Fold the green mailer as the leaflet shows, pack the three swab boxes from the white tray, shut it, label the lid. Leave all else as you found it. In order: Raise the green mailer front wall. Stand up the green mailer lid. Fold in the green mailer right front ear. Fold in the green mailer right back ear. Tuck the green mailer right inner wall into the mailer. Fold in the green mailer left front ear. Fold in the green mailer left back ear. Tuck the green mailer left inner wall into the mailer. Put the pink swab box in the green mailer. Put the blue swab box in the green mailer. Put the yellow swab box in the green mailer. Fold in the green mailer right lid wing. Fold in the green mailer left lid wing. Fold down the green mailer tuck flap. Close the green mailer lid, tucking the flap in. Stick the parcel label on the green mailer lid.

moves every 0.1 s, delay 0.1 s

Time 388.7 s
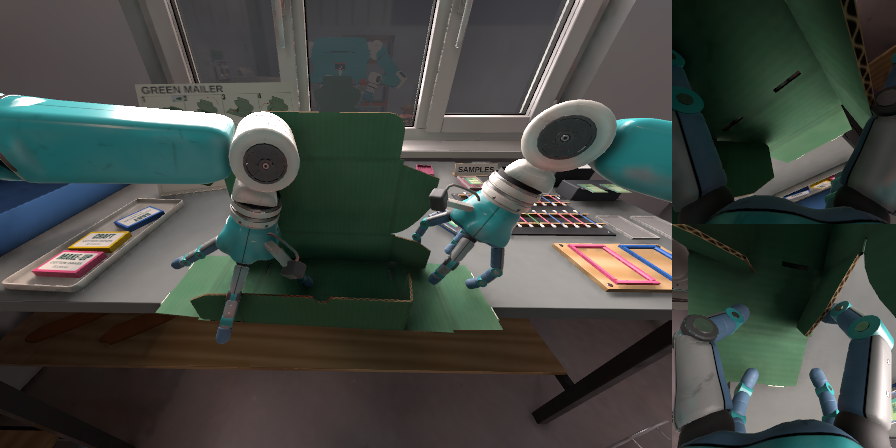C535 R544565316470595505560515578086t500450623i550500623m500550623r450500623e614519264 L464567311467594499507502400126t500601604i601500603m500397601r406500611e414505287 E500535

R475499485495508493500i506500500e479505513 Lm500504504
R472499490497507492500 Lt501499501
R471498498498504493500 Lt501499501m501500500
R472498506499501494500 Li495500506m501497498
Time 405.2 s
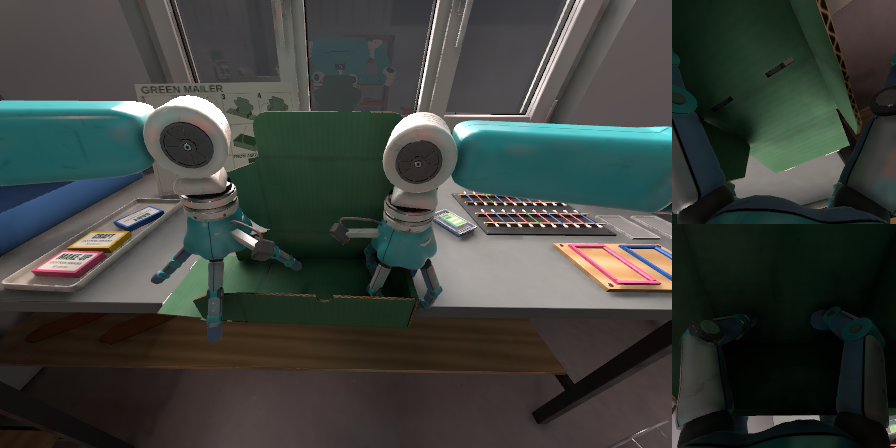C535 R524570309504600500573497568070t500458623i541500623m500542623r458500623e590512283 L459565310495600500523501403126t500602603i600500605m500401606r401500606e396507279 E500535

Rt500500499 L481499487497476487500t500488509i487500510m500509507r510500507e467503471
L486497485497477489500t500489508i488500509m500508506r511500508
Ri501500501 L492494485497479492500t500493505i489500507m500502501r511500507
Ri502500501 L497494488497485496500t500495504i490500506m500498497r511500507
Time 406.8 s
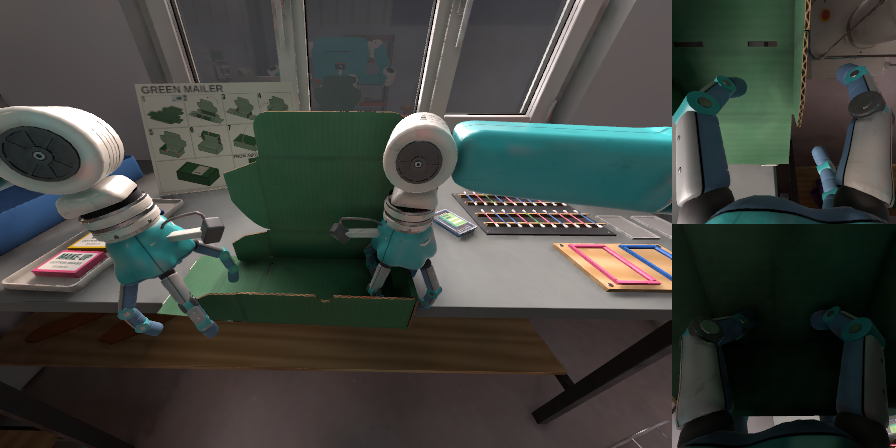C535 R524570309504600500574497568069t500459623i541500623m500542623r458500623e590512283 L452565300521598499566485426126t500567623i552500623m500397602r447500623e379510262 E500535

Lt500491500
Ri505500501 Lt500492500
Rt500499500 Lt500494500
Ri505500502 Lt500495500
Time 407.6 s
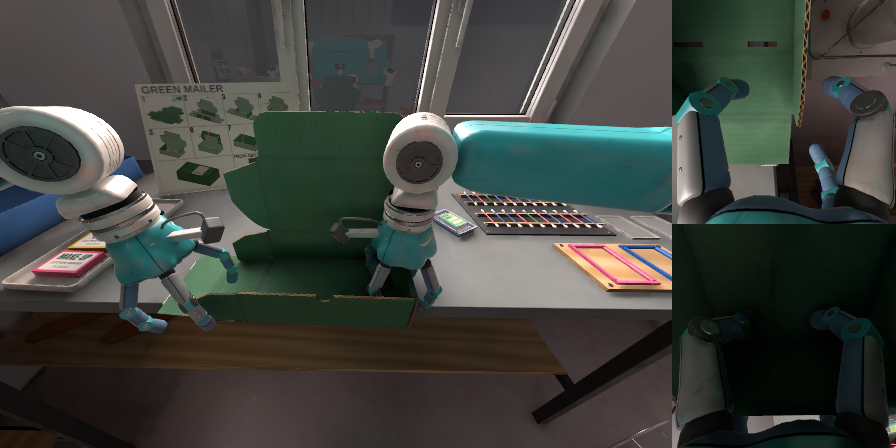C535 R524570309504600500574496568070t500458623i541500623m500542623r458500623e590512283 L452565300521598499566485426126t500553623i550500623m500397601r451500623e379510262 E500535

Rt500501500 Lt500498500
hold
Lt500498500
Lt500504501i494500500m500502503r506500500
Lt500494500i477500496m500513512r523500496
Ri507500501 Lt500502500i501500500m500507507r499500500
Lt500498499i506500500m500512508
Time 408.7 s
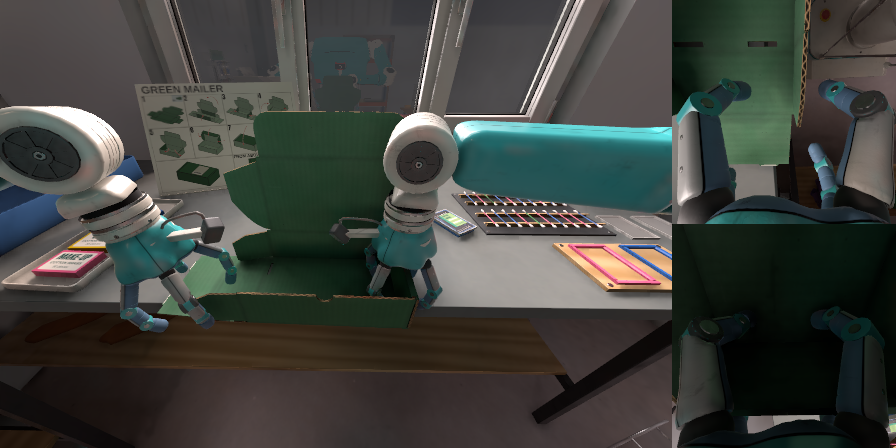C535 R524570309504600501574496568070t500458623i541500623m500542623r458500623e590512283 L452565300521598499566485426123t500549623i548500623m500413614r452500624e379510262 E500535

Lt500501500m500514508
Ri507500501 Lt500501500m500514505
Lm500513503
Lm500511501
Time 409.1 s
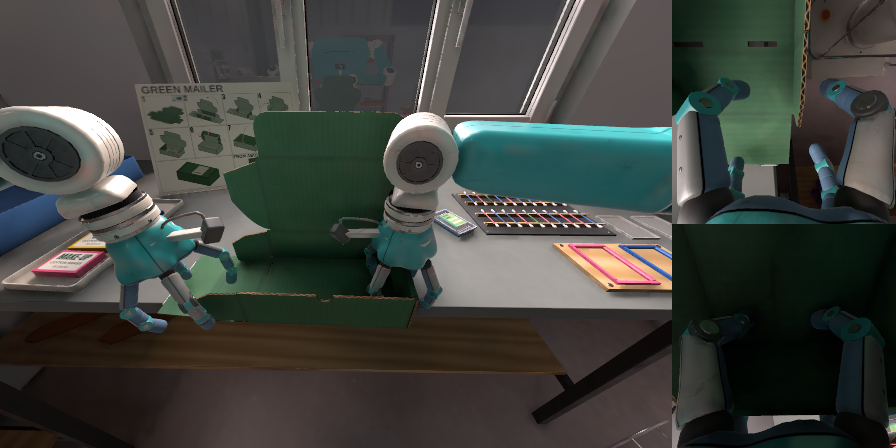C535 R524570309504600500574496568070t500458623i541500623m500542623r458500623e590512283 L452565300521598499566485426111t500551623i549500623m500427622r451500623e379510262 E500535

Lm500512500
Lt500504500m500511500
Ri508500501 Lm500511500
Lt500496500i492500500m500507501r508500499
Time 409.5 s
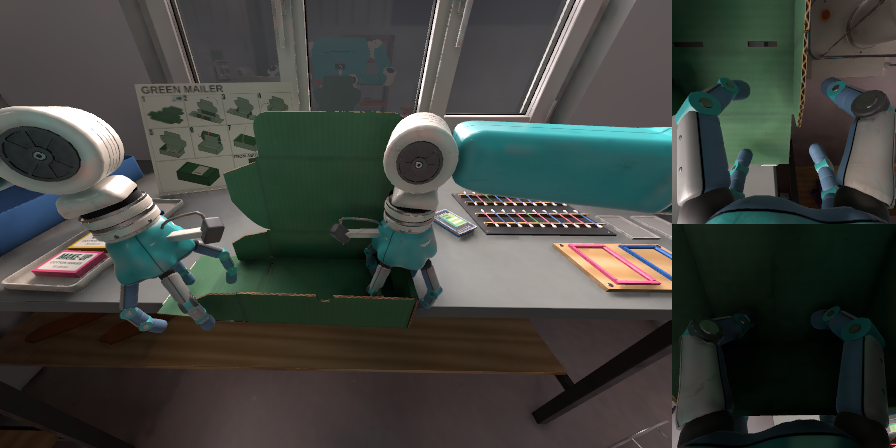C535 R524570309504600500574496568070t500458623i541500623m500542623r458500623e590512283 L452565300521598499566485426098t500553623i549500623m500442623r451500623e379510262 E500535

Lt500479498i472500495m500526499r528500495
Lt500496500i502500500m500502500r499500500
L500499502t500501500m500500499
L498498514m500492499
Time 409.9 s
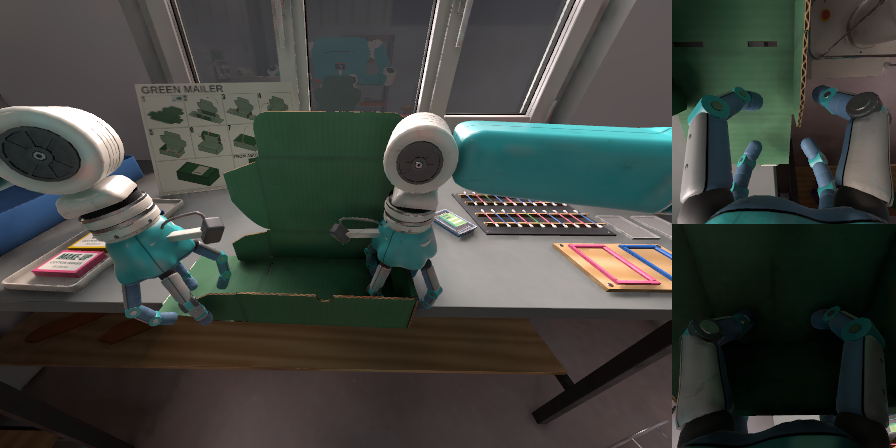C535 R524570309504600500574496568070t500458623i541500623m500542623r458500623e590512283 L452565300521598499566485426069t500542623i533500622m500459624r466500622e379510262 E500535

L498498526500499501500t500503500r492500500
L505499529500496501500
L514499526500495500500i501500500
L523499518500496500500
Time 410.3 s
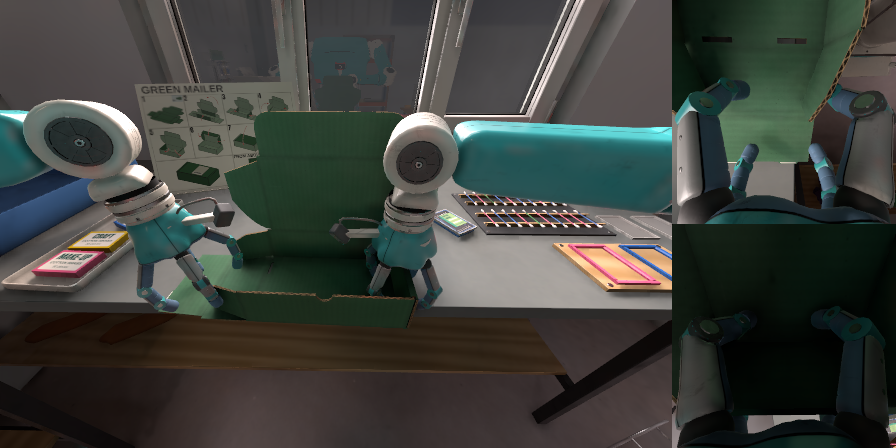C535 R524570309504600500574496568069t500458623i542500623m500542623r458500623e590512283 L452564309520598499568485428085t500549623i549500623m500451623r452500623e383510266 E500535

L529499510
L531498504500501503500
L530498499501504506500
L524498492501504505500
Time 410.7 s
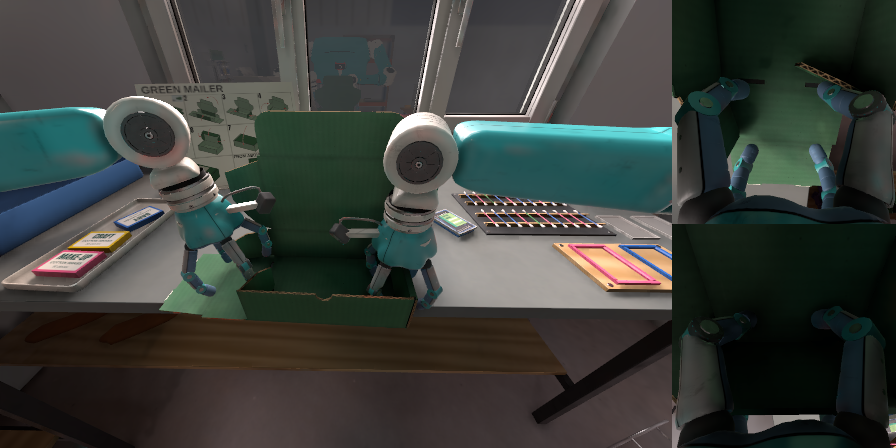C535 R524570309504600500574496568069t500458623i542500623m500542623r458500623e590512283 L463564314519598499570486430084t500548623i549500623m500451623r451500623e394512274 E500535

L516498486501502503500
L507499489t500501500
L501499497t500502500
L494500507500500499500
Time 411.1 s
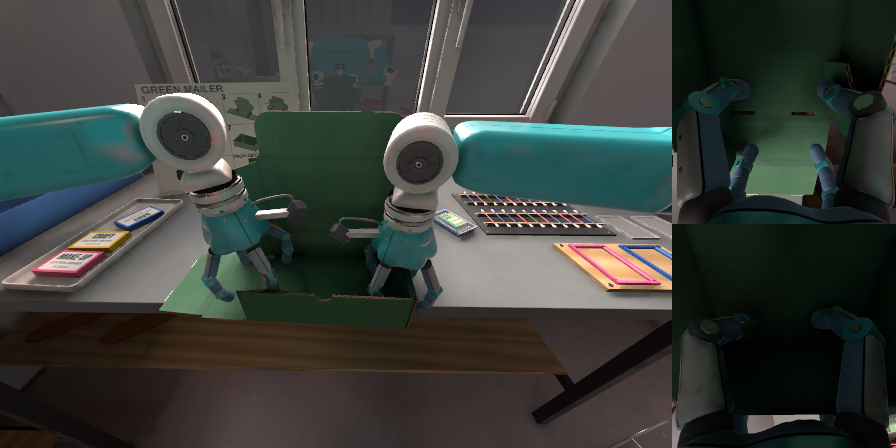C535 R524570309504600501574496568069t500458623i542500623m500542623r458500623e590512283 L471564310513599500568491427084t500548623i549500623m500451623r451500623e399513277 E500535

L488500513499498498500
L482500508498493496500e485497494
L478501501498490494500
L472500499500496493500t500500499
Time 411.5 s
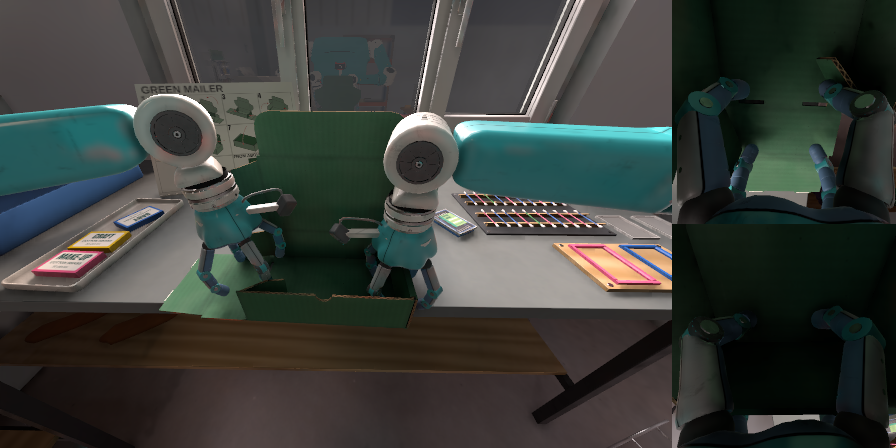C535 R524570309504600500574497568069t500458623i542500623m500542623r458500623e590512283 L466564314517599499571488430086t500550623i549500623m500451623r451500623e396512275 E500535

L466498500502505494500
L463497499504510495500t500499500
L463497498506512496500
L464497498508515498500
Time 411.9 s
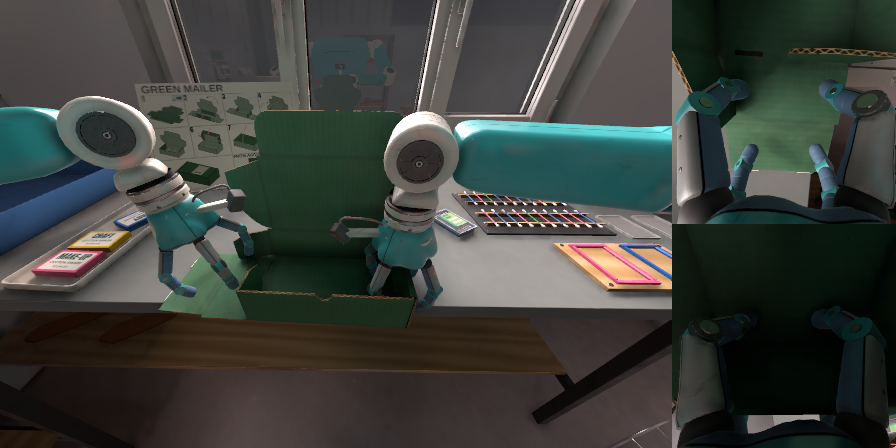C535 R524570309504600500574497568069t500458623i542500623m500542623r458500623e590512283 L452564313526597501567483428086t500550623i549500623m500451623r451500623e383510266 E500535

L468497503509517498500
L480498523507511498500
L493499541504503497500
Ri507500501 L504499541502500497500
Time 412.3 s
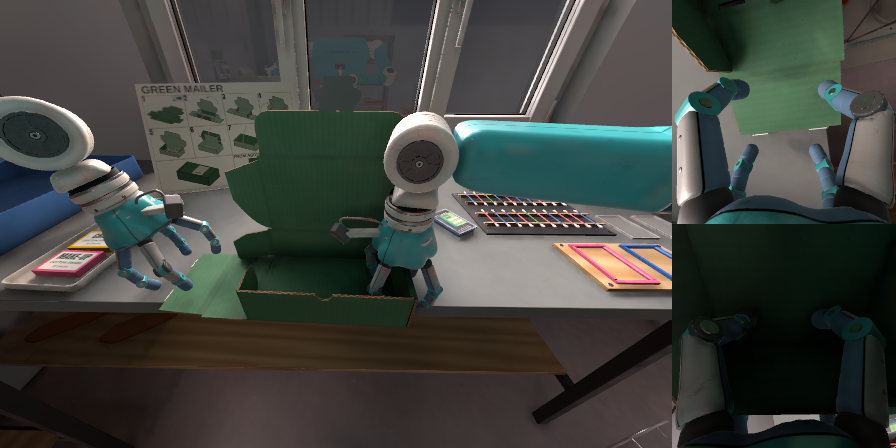C535 R525570309505600501574496568069t500459623i542500623m500542623r458500623e590512283 L440563317530595506550490414085t500549623i549500623m500451623r451500623e375505261 E500535

L512501531501500498500
Ri507500501 L523502515501500498500
L529503500
Rt500499500 L518501485499500500500
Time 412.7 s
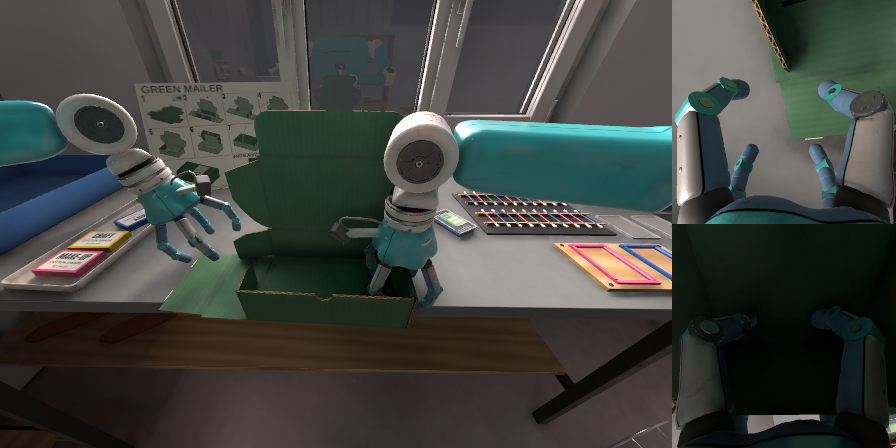C535 R524570309504600500574496568069t500459623i542500623m500542623r458500623e590512283 L445564331534594508549489414085t500549623i549500623m500451623r451500623e383507268 E500535

L503499475498500501500e490499491
L501499471495497502500e490497492
Ri506500501 L508499472492493504500t500504500i504500500m500496500r495500500
L515499475492491506500t500505500i506500500m500495500
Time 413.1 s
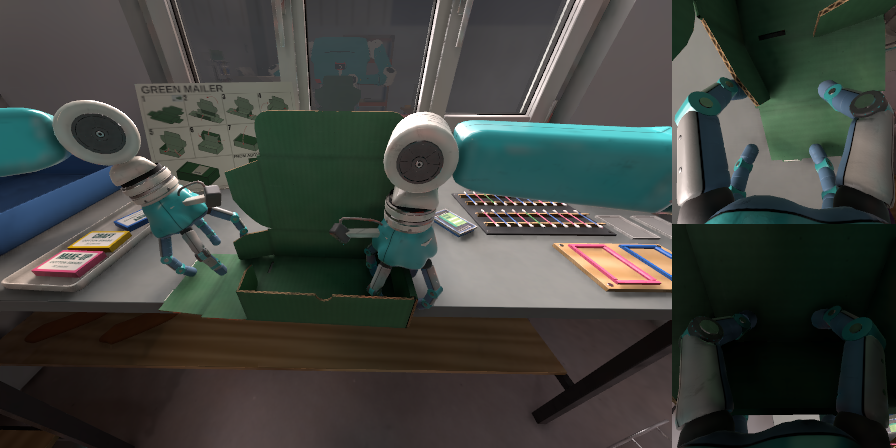C535 R525570309505600500574496568069t500458623i542500623m500542623r458500623e590512283 L450564322533594505551487415085t500549623i549500623m500451623r451500623e382508267 E500535

L520498477493491507500
L524498482495492507500i505500500
L527499488498493508500
L528499496500496507500r499500500
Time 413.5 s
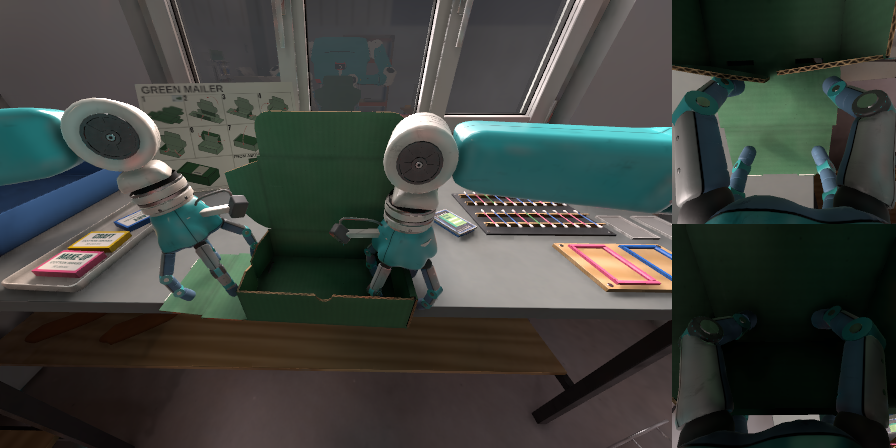C535 R524570309504600500574496568070t500458623i542500623m500542623r458500623e590512283 L457564312523597499563485424094t500554623i555500623m500446623r447500623e386510269 E500535

L528498502500499506500
L523498509t500502500
L516499513500501502500t500502500
L508499509t500502500i501500500
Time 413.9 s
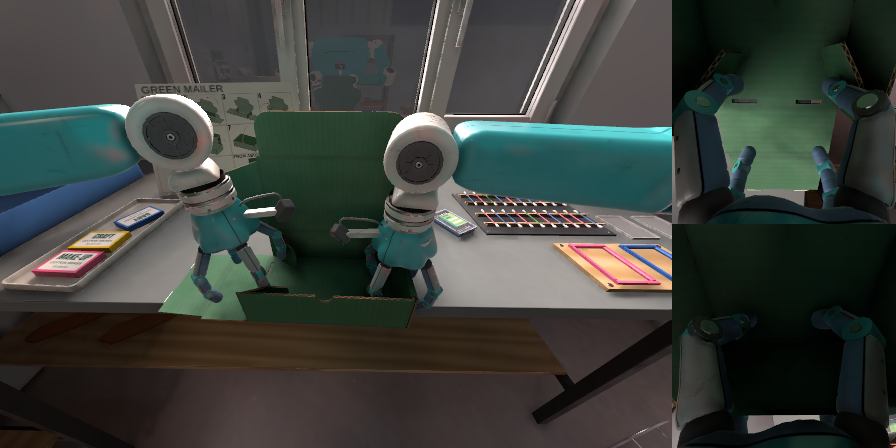C535 R524570309504600500574496568070t500458623i542500623m500542623r458500623e590512283 L468564312514599500568490427094t500553623i555500623m500446623r446500623e397512276 E500535

L501499503500500499500
L486499499500500496500
L472498498500500493500
L467497500i500500499
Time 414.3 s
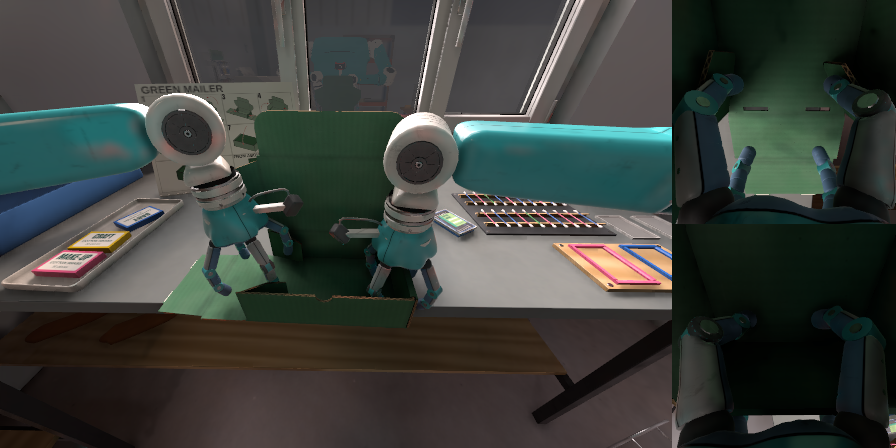C535 R524570309504600500574497568070t500458623i542500623m500542623r458500623e590512283 L468564314516599499567489426095t500555623i555500623m500446623r446500623e397511276 E500535

L467496500501500497500
L470490492504499494500t500499500i499500500
L474485482508498489500
L479482474513497485500
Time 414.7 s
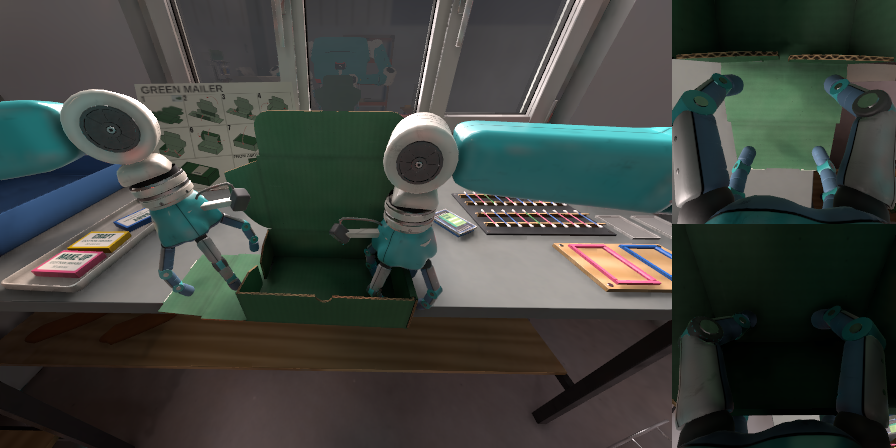C535 R524570309504600500573497568070t500458623i542500623m500542623r458500623e590512283 L454562313524597502566485426095t500555623i555500623m500446623r446500623e383509267 E500535

L484484471517497482500
L489496475520497482500e466496438
L493509482520497484500
L497517490515498490500
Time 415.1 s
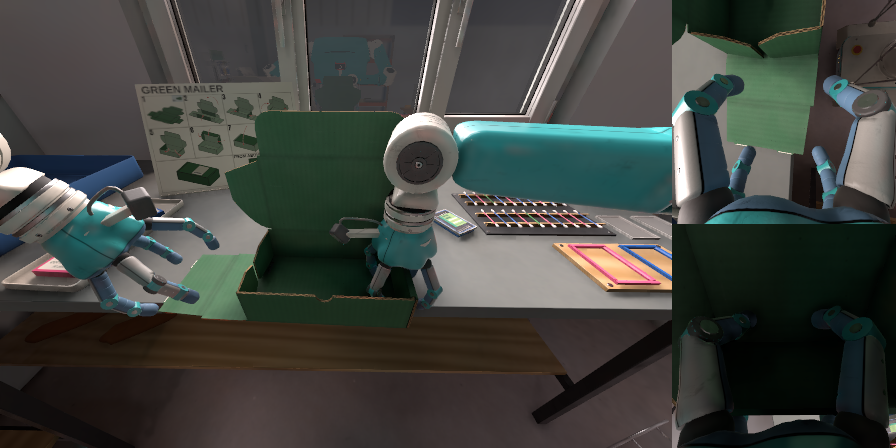C535 R524570309504600500574496568070t500458623i542500623m500542623r458500623e590512283 L447557302546585526566487426095t500554623i555500623m500446623r446500623e366507243 E500535

Rt500500501 L499521497508499495500
L500514501
hold
L500500500
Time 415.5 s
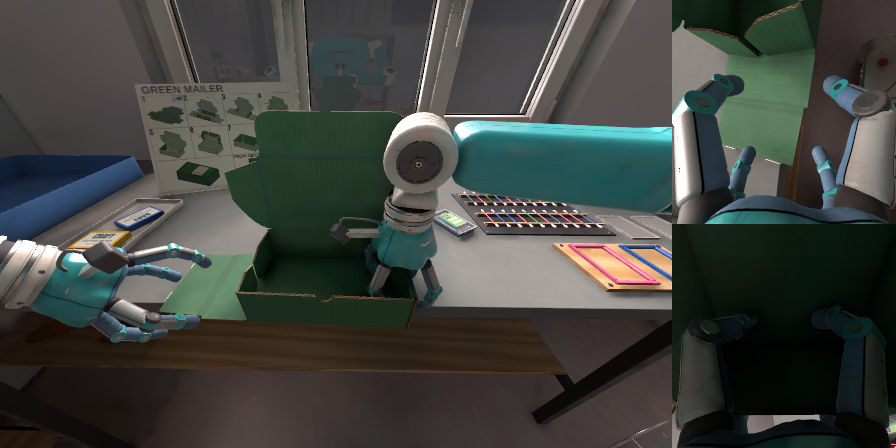C535 R524570309504600500574497568070t500458623i542500623m500542623r458500623e590512283 L446564300554574539566491425095t500554623i555500623m500446623r446500623e365511231 E500535

hold
Ri505500501 L500500501
L503504506
L505508511
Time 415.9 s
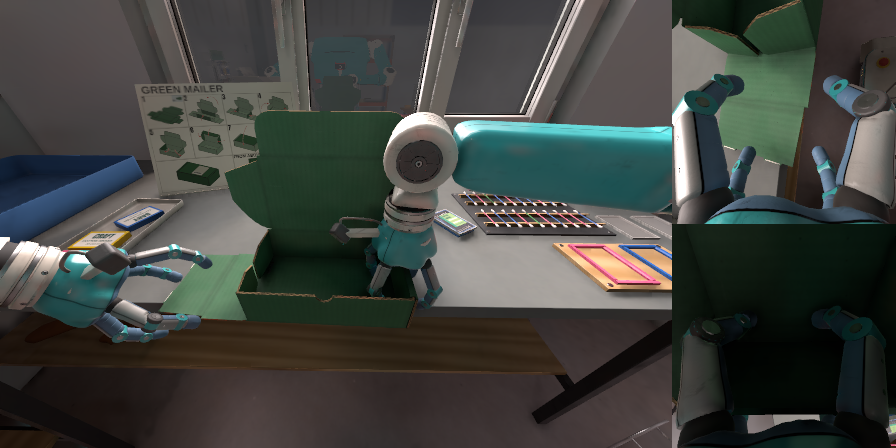C535 R524570309504600500574497568069t500458624i542500623m500542623r458500623e590512283 L446564301554575539566491426095t500554623i555500623m500446623r446500623e365511231 E500535

Rt500500499 L505505516
L505497518t500497500i497500500m500503500r503500500
L504482511498505500500t500493500i489500500m500511500r511500500
L505468505495511501500t500497500i497500500m500503500r503500500
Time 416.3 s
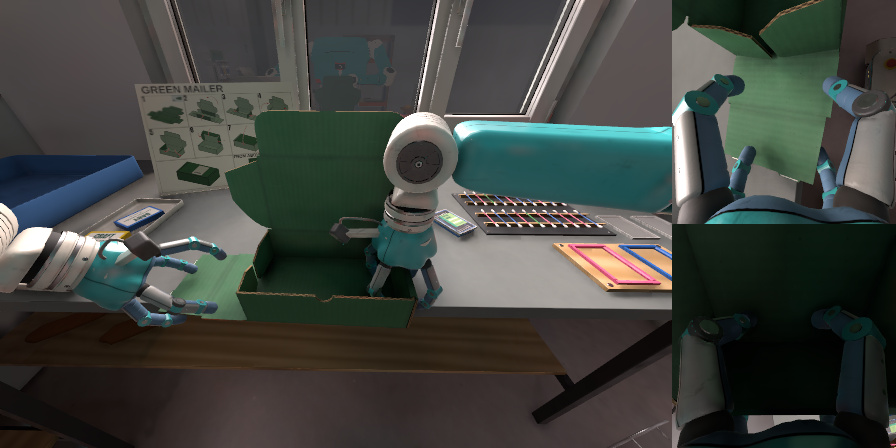C535 R524570309504600500574497568069t500458623i542500623m500542623r458500623e590512283 L449565307555575538565490425092t500553623i553500623m500447623r447500623e368514236 E500535

L510463503491517505500t500496500i493500500m500508500r508500500
L518465502488520509500t500487499i480500498m500520498r521500498
Ri504500502 L525469502489518515500t500477496i467500492m500533492r534500492
L531474502492516520500t500503500i505500500m500494500r497500500
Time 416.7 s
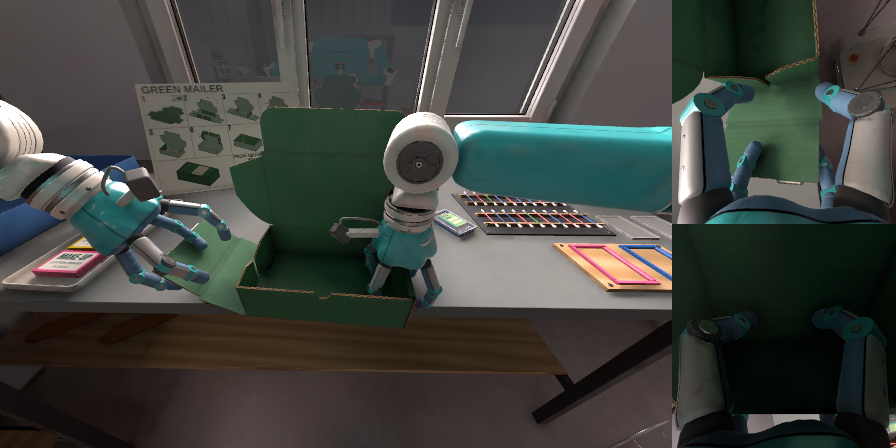C535 R524570309504600501574496568069t500458623i543500623m500542623r458500623e590512283 L455551308553584513545485412067t500542623i539500623m500462623r457500623e369504252 E500535

Rt500500501 L536480501495512523500m500480502r489500500
L539484501498508524500m500470503r484500500
Ri502500501 L540487501499505521500m500483500r490500499
L534491501500503516500t500495500i494500500m500506500r497500500
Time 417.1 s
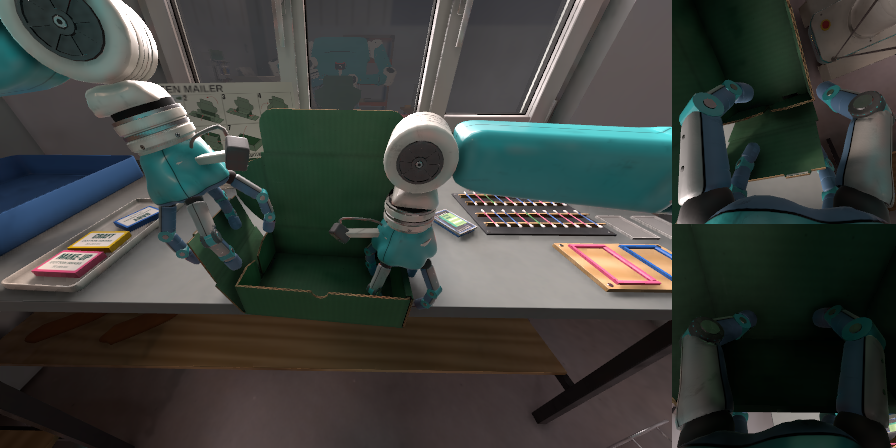C535 R524570309504600501574496568070t500458623i543500624m500542623r458500623e590512283 L469543308522598501534493406085t500548623i547500623m500450624r448500623e387499277 E500535

L505496502499499504500t500488500i488500500m500511500
Rt500500499i501500501 L473501504498494491500t500488500i488500500m500511500r501500500
L458507504498492486500t500488500i488500500m500512500r501500500
L458510504498492487500t500495500i495500500m500512500
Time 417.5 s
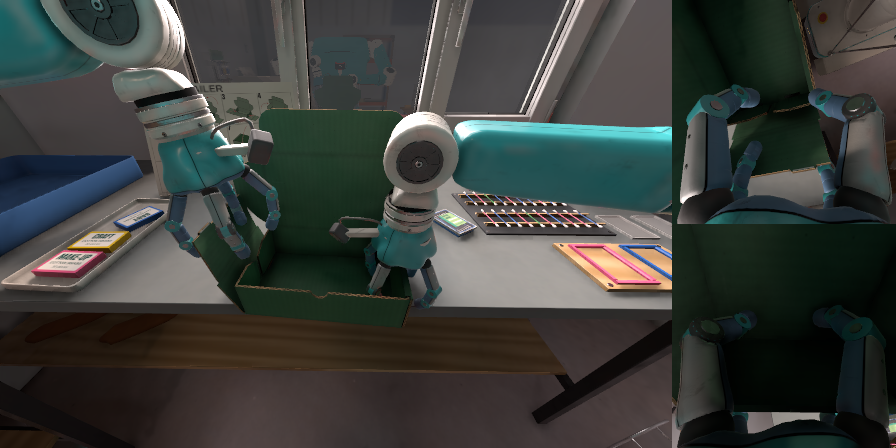C535 R524570309504600501574496568069t500458623i543500624m500542623r458500623e590512283 L467543309522598499538491408067t500538623i537500623m500458623r445500623e393497282 E500535

Ri501500500 L461507506497492490500t500495500i495500500m500511500e464498469
L460503508496491492500t500496500i496500500m500506500
Ri500500501 L459499509496490493500t500496499i494500499m500505499r507500501
Ri499500501 L459497509496490494500t500485495i479500492m500520492r525500498
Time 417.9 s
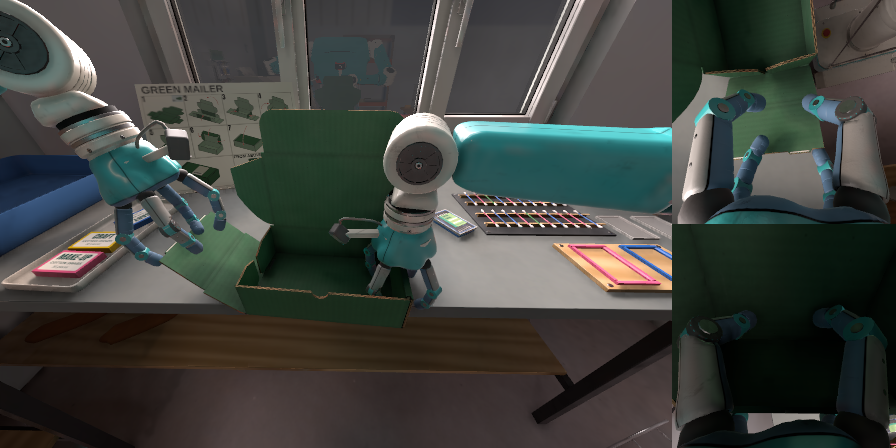C535 R524570309504600501574496568070t500458623i543500623m500542623r458500623e590512283 L450546312536593498548480414049t500531623i531500623m500469624r446500623e376497268 E500535

L455500508495489494500t500499500i499500500m500501500r507500500
L455507506495489494500i504500501r509500500
L469516503496492494500r510500500
Ri498500501 L485523501498496494500
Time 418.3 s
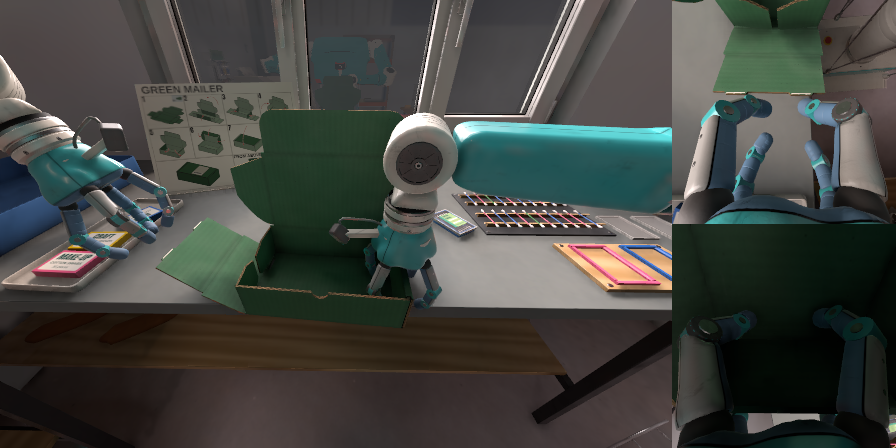C535 R524570309504600501574496568070t500458623i543500623m500542623r458500623e590512283 L431547315546589498558469425042t500528623i526500622m500473623r459500623e367495257 E500535

L497528500499499495500r509500500
L503528500500499496500
L504517499
Ri497500501 L501504499500500499500
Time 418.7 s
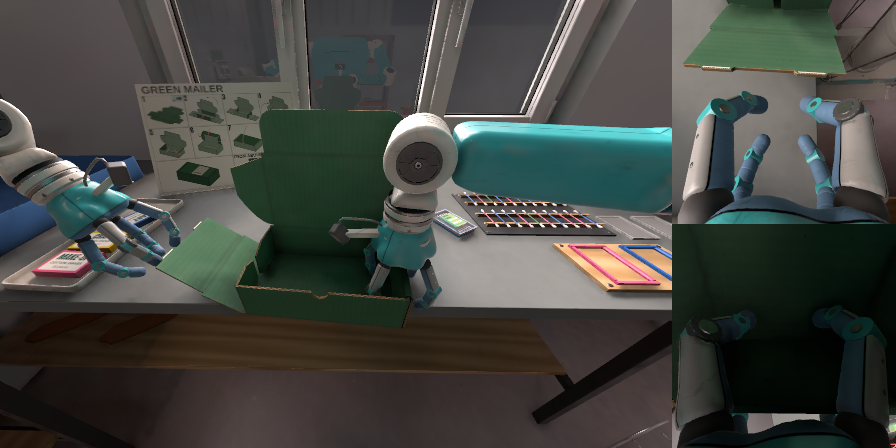C535 R524570309504600501574496568070t500458623i543500623m500542623r458500623e590512283 L430559315552585498557463427045t500529623i529500623m500470623r470500623e368501253 E500535

hold
L500499500
L503499501
Ri497500501 L514501504500502500500
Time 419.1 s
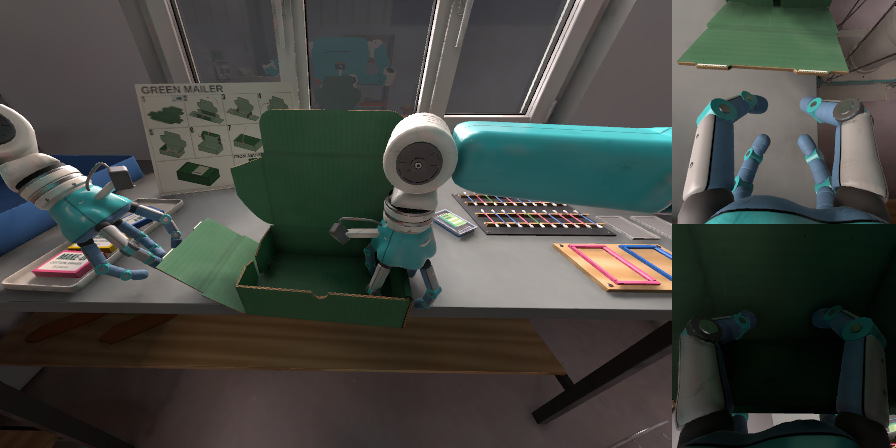C535 R524570310504600501574496568070t500458623i543500623m500542623r458500623e590512283 L430560316553585498557463427045t500529623i529500623m500470623r470500623e368502253 E500535

L525500507500504500500t500504500i504500500m500496500r496500500
Ri496500500 L528490506500503499500i505500500
L528480502500502498500t500504500
L531476499500501497500t500505500i507500501m500495500r495500500
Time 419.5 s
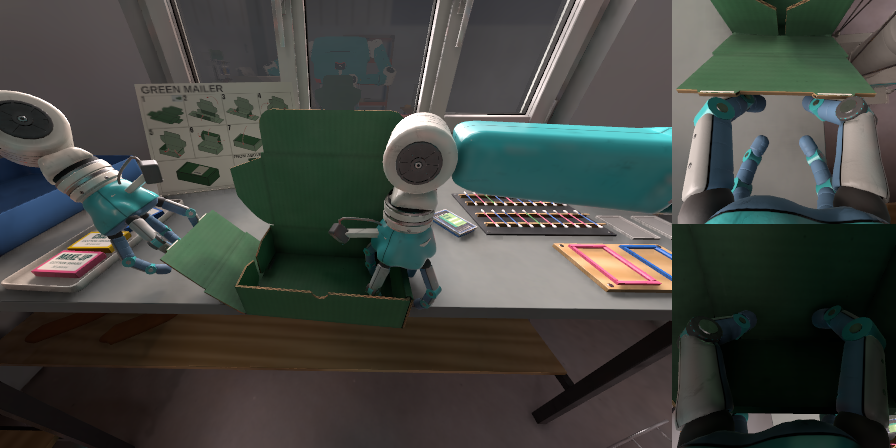C535 R524570309504600501574496568070t500458623i542500623m500542623r458500623e590512283 L441557318554584496553462425052t500533623i532500623m500467623r467500623e372504258 E500535

L535477497500500497500
Ri496500501 L537483496500500498500t500506500i509500500m500494500r494500500
Rt500500501 L537490496t500503500m500496500r497500500e514502516
L536498496500500502500t500505500i510500499m500495500r495500500
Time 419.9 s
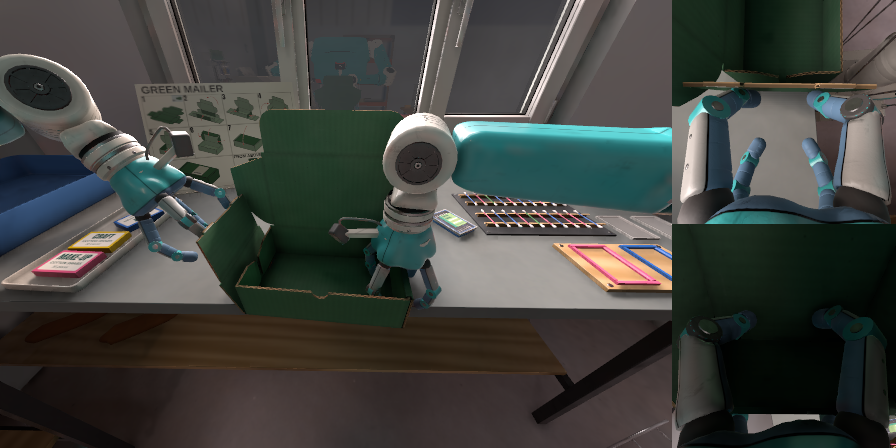C535 R524570310504600501574496568070t500458623i543500623m500542623r458500623e590512283 L456549316556582495552460424062t500538623i539500623m500463623r462500623e377504264 E500535

Ri495500501 L532504497500500505500i504500500
L525511497501500510500t500504500i501500500
L519515497502500516500t500504500
L513518497502501524500t500504500
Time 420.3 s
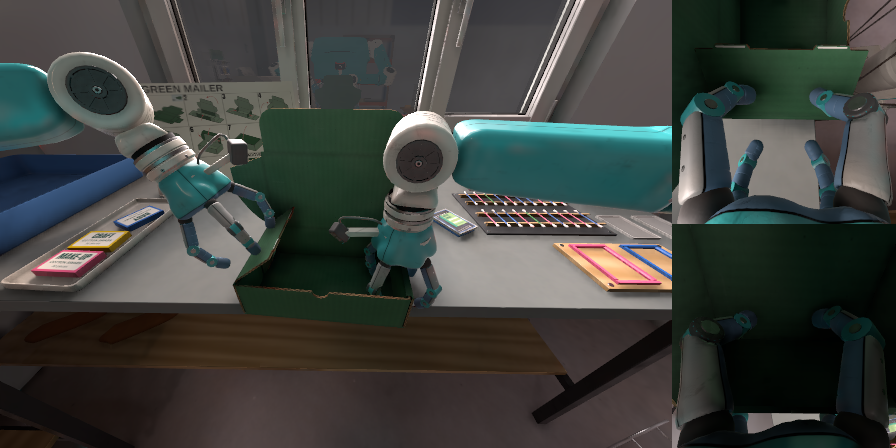C535 R524570310504600501574496568069t500458623i542500623m500542623r458500623e590512283 L468552315547588496556467424068t500540623i543500623m500459623r459500623e385505271 E500535

Ri495500500 L507518498502501527500
L503511499501500518500t500500501i499500501
L500503500t500499500
Lt500498500
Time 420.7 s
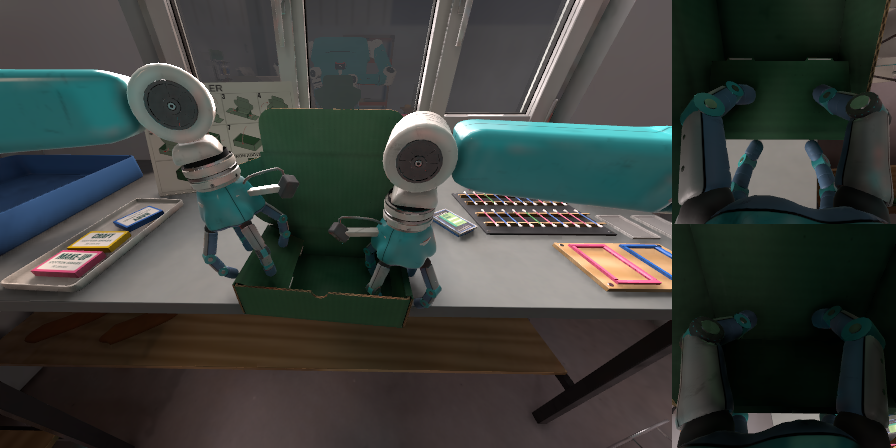C535 R524570310504600501574497568069t500458623i542500623m500542623r458500623e590512283 L470558315519598499563487423071t500543623i543500623m500459623r459500623e396503281 E500535

Rt500500499
Ri494500500 L499502500500500502500t500496500i496500500m500504500r504500500
L499509500501500509500t500495500i495500500r505500500
L501517499501500516500t500491500i491500500m500508500r509500500
